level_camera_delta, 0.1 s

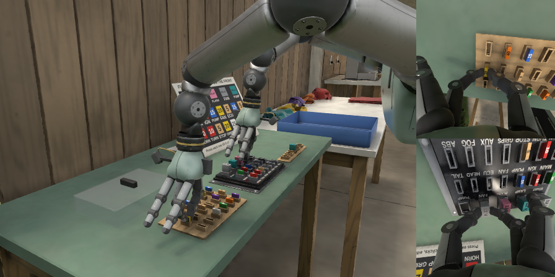R 122 314 1010, -11 99 -7, -52 -12 -85, 9, tips 0 -14 144, 23 79 145, 0 12 146, -23 85 142. L -49 341 631, -6 99 -11, 52 12 85, 1, tips 0 11 145, 23 -101 130, 0 -8 146, -23 -101 130. Base. Camera 373, 0 26 97, 100 1 0

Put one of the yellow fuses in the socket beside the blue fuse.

R497505501497500495491t500522489i500500500m500469481r500500500 L500498500500500500499t500477487i500508506m500531479r500508506 B500500500
